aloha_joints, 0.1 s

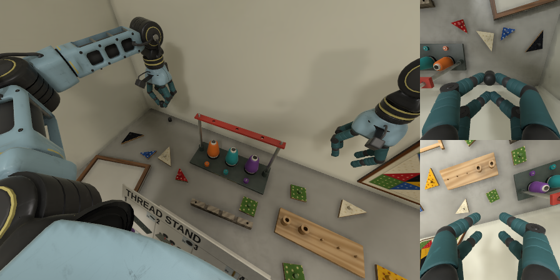R joints 90 38 -77 89 89 -103 -24, 513 -166 275, 0 0 -100, 25 97 0, 30, tips 19 -23 131, 19 23 131, -19 23 131, -19 -22 131. L joints 107 70 -103 87 -84 93 108, 488 427 252, 1 0 -100, -3 100 0, 12, tips 19 14 130, 19 -15 130, -19 -4 130, -19 6 130. Torso joints 735. Base. Head 28 50. Camera 122 38 631, 56 30 -77, 47 -88 0
[1.875, 1.229, -1.801, 1.522, -1.473, 1.625, 1.882, 0.11, 0.019, 0.014, 0.130, 0.019, -0.015, 0.130, -0.019, -0.004, 0.130, -0.019, 0.006, 0.130, 1.564, 0.658, -1.338, 1.561, 1.561, -1.799, -0.419, 0.27, 0.019, -0.023, 0.131, 0.019, 0.023, 0.131, -0.019, 0.023, 0.131, -0.019, -0.022, 0.131, 0.735, 0.000, 0.000, 0.000, 0.492, 0.876]

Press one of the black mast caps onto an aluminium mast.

[1.928, 1.150, -1.792, 1.523, -1.430, 1.677, 1.951, 0.00, 0.019, -0.001, 0.123, 0.019, 0.011, 0.117, -0.019, 0.019, 0.115, -0.019, -0.017, 0.116, 1.568, 0.657, -1.336, 1.558, 1.564, -1.803, -0.420, 0.27, 0.019, -0.023, 0.131, 0.019, 0.023, 0.131, -0.019, 0.023, 0.131, -0.019, -0.021, 0.130, 0.733, 0.000, 0.000, 0.000, 0.489, 0.876]
